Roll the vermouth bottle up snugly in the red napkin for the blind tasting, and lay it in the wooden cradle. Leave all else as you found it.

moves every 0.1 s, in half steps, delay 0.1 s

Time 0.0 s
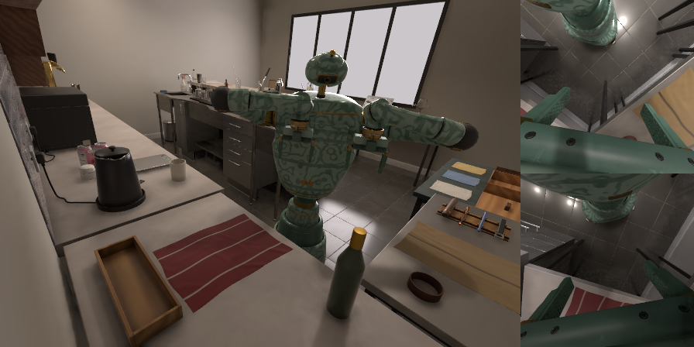C525 R542591474500600501597500476110e470535474 L605589455500600500597500475110e675549443

hold
R501494502 L501494502
R501482502e500472508 L501482502e502476508
R501466502e501450516 L501466502e504456513
R501452504498500501500e500436519 L501452504498500501500e505444515
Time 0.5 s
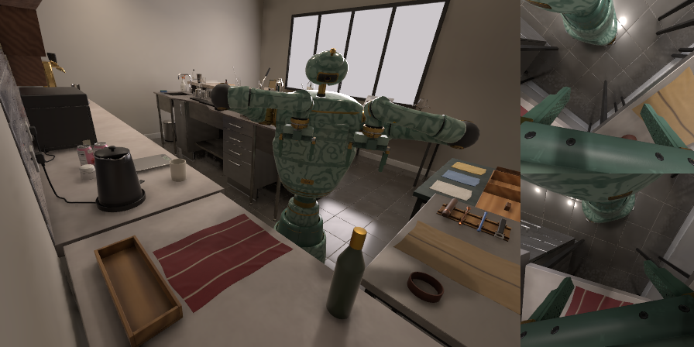C525 R542587474500600501597500476110e470529476 L605585455500600500597500475110e675544444

R501444504e500436521 L501444504e504440513
R498448501e500446519 L500448500e501448510
R499460498e500460513 L499460498e500460508
R500470500e500466508 L498470501e500466508
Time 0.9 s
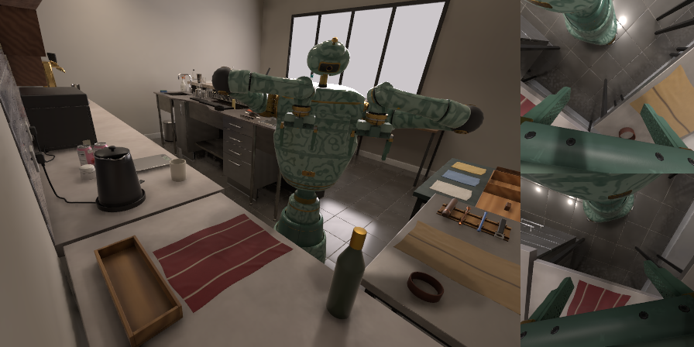C525 R542576474500600500597500476110e470517479 L605575455500600499597500475110e676533447

R500466500e501460510 L501466502e500462508
R500462500e502456512 L500462500500500500500e502458508
R500466500e501462510 L500466500e502460506
R500474500e500468506 L500474500e502468506
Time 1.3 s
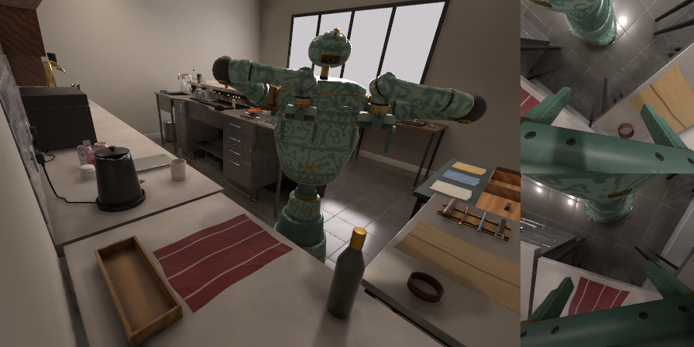C525 R542569474499600500597501476110e470509482 L605567455500600499597500475110e676525449

R500486500502500499500e499476504 L500486500e502476506
L500496500
R500500500 L500500500
hold
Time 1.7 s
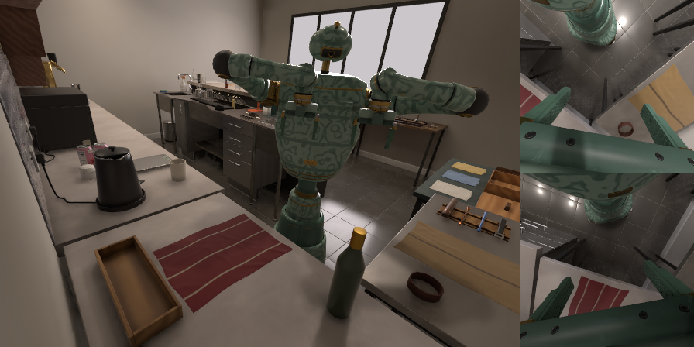C525 R542567474500600501597501476110e471506482 L605566455500600499597500475110e676522449

hold
hold
L499498502502500499500
L497500503502498501500
L491500505504494505500
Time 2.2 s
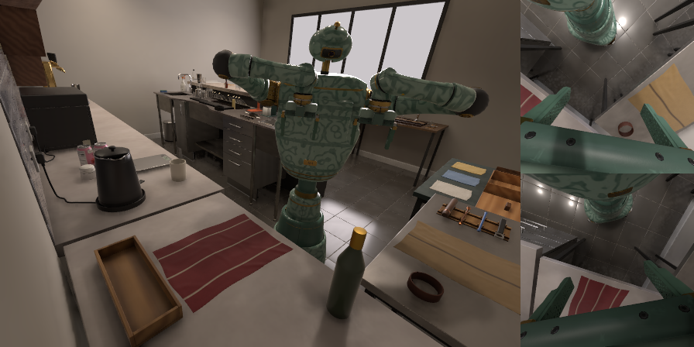C525 R542567474500600501597500476110e471506482 L604566455500600500597500475110e676522449

L485498507507492508500e504504501
L480498510512488511500e505500503
L475498514515484514500e507502504
L467496514518480517500e505506503
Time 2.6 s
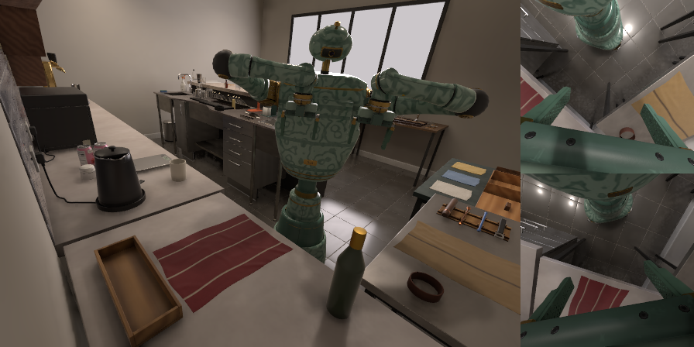C525 R542567474500600501597500476110e471506482 L601566457493600507598508483110e677523449

L461492516522476518500e504506501
L456488520527470521500e504510499
Re500500500 L450480520532466524500e507510504
L443474520537460526500e509508503
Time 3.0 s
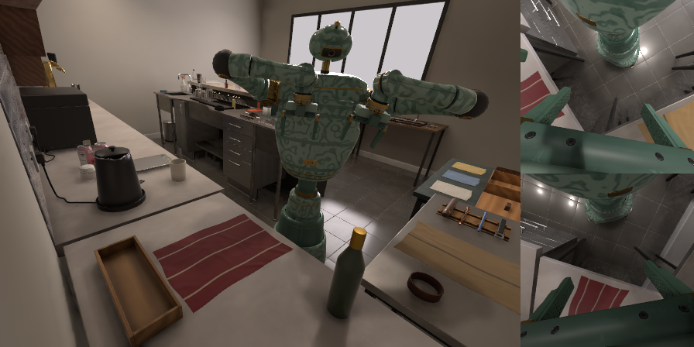C525 R542567474500600501597500476110e471506482 L592564460476595521597524506110e677524449

L438464517544456528500e510510505
L432452510551450528500e509512503
L429440501557444529500e507512504
L429428488566440530500e512516507
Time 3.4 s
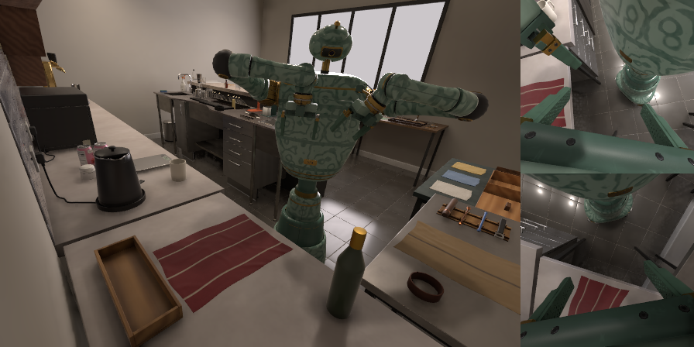C525 R542567474500600501597501476110e471506482 L578555463448577537582532548110e678526450

L431418473575436531500e511518507
L437410452582434529500e508514506
L444404427589432529500e512516507
L455404407594432532500e508516506
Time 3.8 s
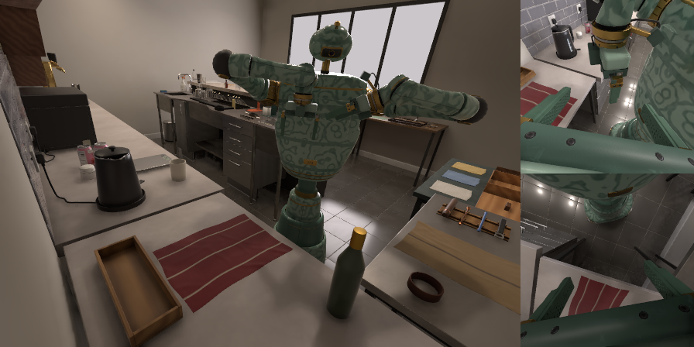C525 R542567474500600501597500476110e471506482 L564537455416540538543504590110e680529451

L468406389599434535500e506514505
L483416369602436538500e507512504
L503436353604436537500
L523460336607434536500
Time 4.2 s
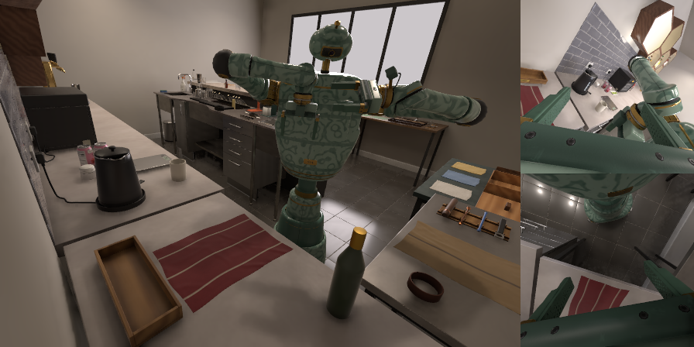C525 R542567474500600501597501476110e471506482 L558518430400498505505442581110e680531451

L543488328608434538500
L547516347598438533500
L504532419560456513500e478500484
L455538495523480487500e462492472
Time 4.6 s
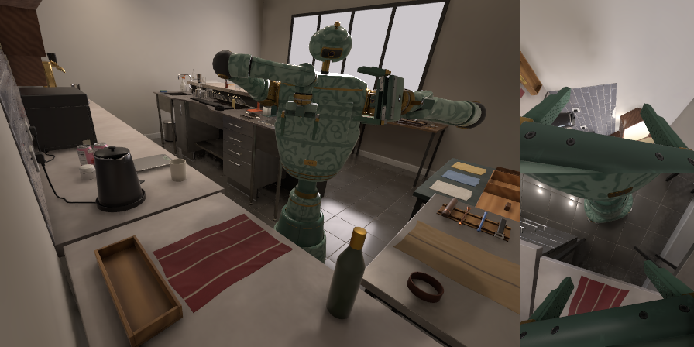C525 R542567474500600501597501476110e471506482 L565518396412491454500402518110e679532450

L431552536509494468500e457482469
L433564548509500460500e458476471
L467572523526492463500e462476478
L515578481552470473500e478482488
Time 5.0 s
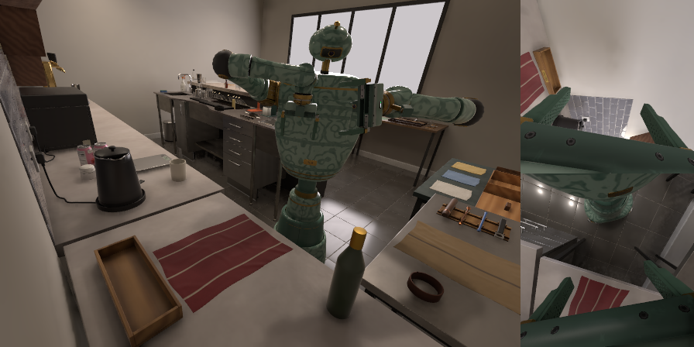C525 R542567474500600501597500476110e471505482 L552530403414515452478403510110e670528444

L545582463567456479500e485490492
L557584474567454479500e490492495
L559580494564456478500e490494495
L558572511561460475500e490490495
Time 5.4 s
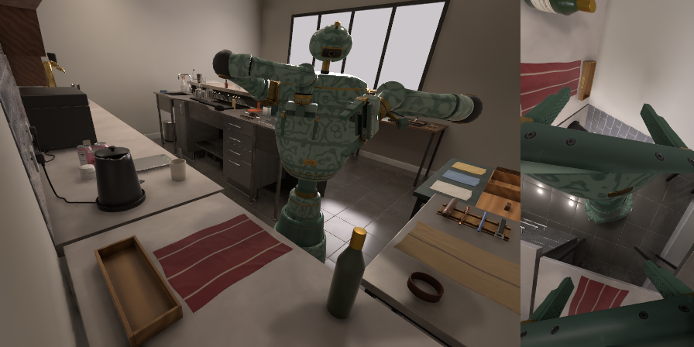C525 R542567474500600501597501476110e471506482 L562548397435552444468415457110e668526443

L558564524557464474500e486488494
L556552533550468472500e490490495
L554544540546474471500e490494495
L551534543542478472500e490496495
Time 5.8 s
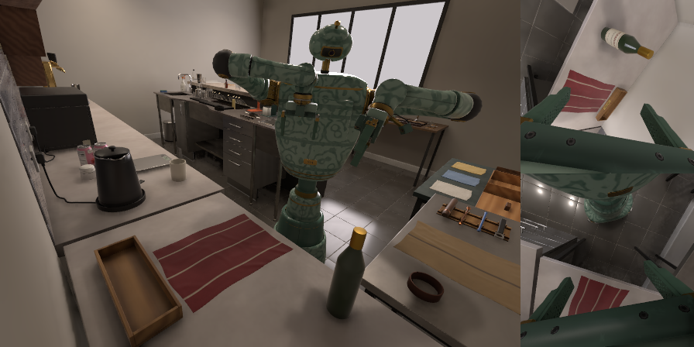C525 R542567474500600501597501476110e471506482 L574561403461583459470447421110e665525442

L547522544538482474500e486492494
L543516543534484475500e488490495
L538508541529488479500e491490497
L534504536525492480500e495496497
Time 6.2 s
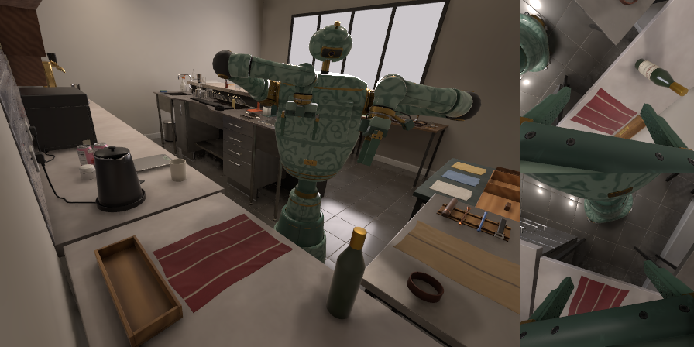C525 R542567474500600501597500476110e471505482 L584566412482596480473476407110e664523441

L530502530521494481500e493498496
L525498526518496484500e495498497
L521496521515496487500e495500497
L516496518512498490500e498498499
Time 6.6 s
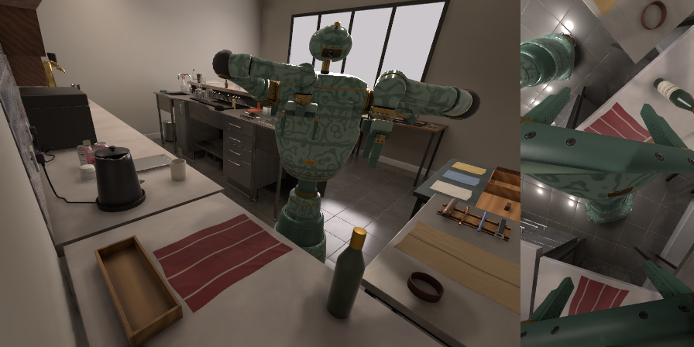C525 R542567474500600501597500476110e471506482 L590567419494600494474493404110e662523441

L512498513508500491500e498494499
L509498510505500494500e496496499
Le500500500
L501498502
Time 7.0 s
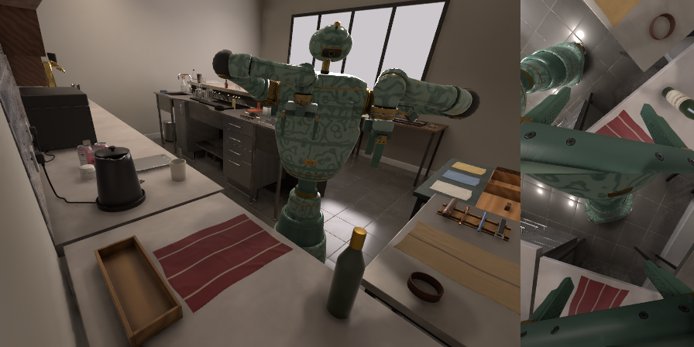C525 R542567474500600501597500476110e471506482 L593566421500600500475500403110e662523441

L501498502
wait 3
B501501498
B504502494
B507503490
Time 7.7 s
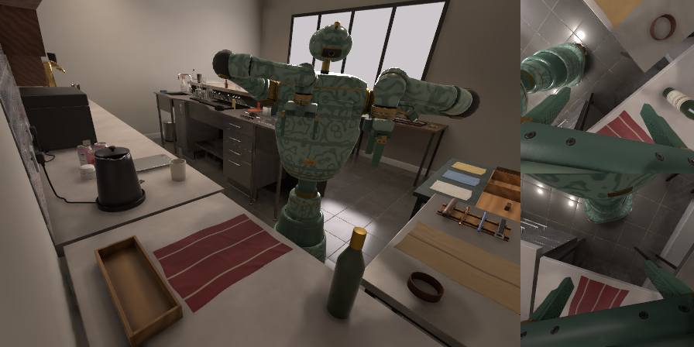C525 R542567474500600501597500475110e470506482 L592566421499600500474499403110e661522439

B510504487
B513506483
B515507479
B517508475
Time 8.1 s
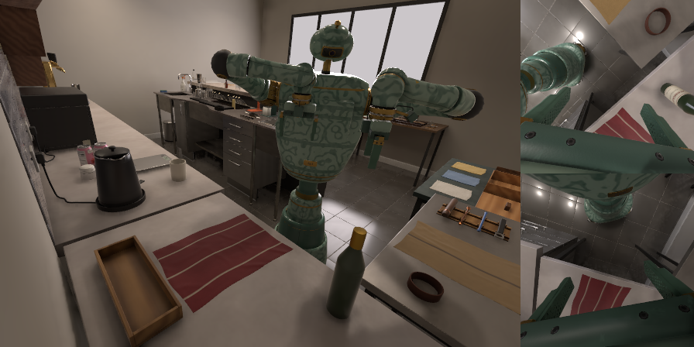C525 R540567470500600501596500471110e469506482 L588566415499600500470499405110e657522429

B520509472
B522510469
B524511467
B525511465
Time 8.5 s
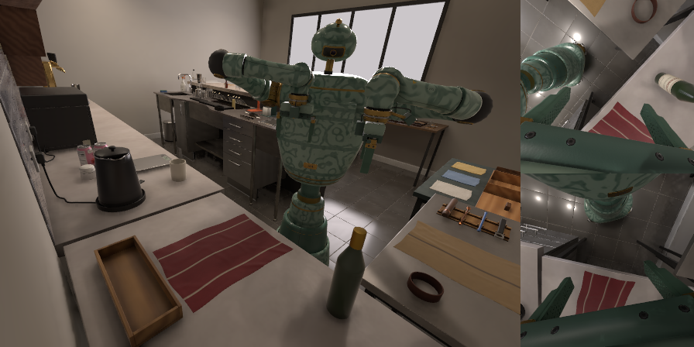C525 R536567464500600501593500463110e466506481 L579566405499600500462499408110e649522412

B526511463
B528512461
B528513460
B529513460
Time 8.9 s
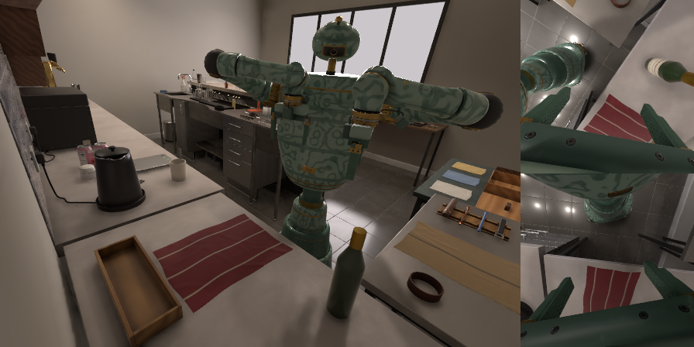C525 R528567455500600501587500451110e462506482 L563566391499600500450500413110e636522391

B529513460
B529512460
B528512461
L499498502499500498500 B527512462
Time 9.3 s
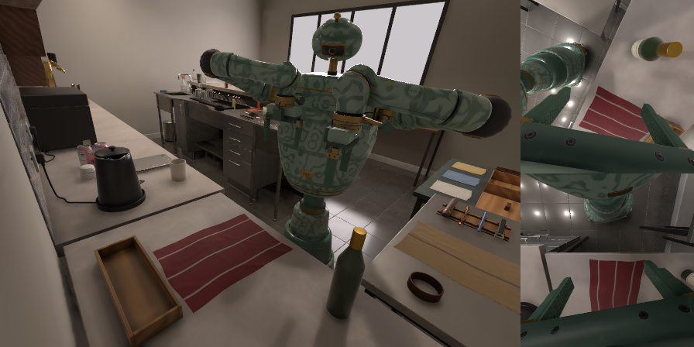C525 R522567448500600501582501442110e458506482 L550566381499600500441500419110e619522371

B526511464
B525511465
L500500500 B523511467
B521510471
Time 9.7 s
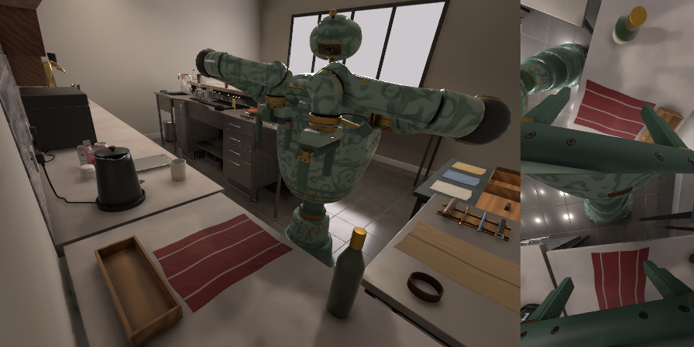C525 R514567442500600501575500434110e454506483 L534566372500600500433500426110e603522356

B519508474
B517507476
B514507480
B511506484
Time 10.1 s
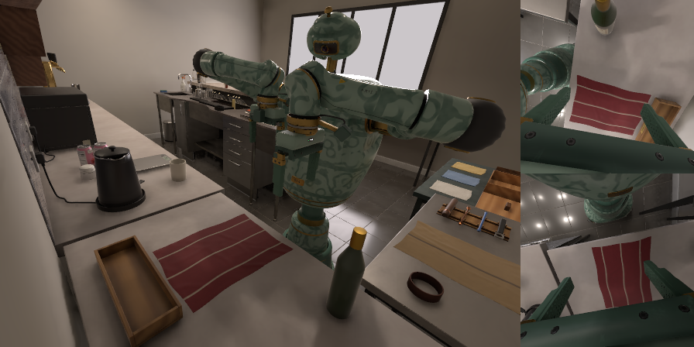C525 R508567439500600501569500428110e452506484 L523566367500600500427500432110e591522346

B509504488
B506502492
B503501496
hold
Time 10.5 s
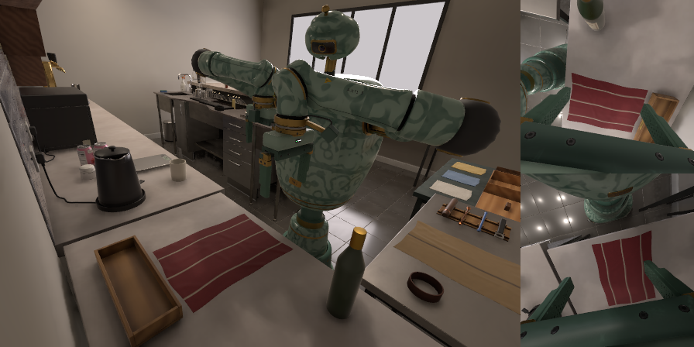C525 R506567437500600501567500426110e451506484 L518566365500600500425500434110e586522343

hold
hold
hold
hold
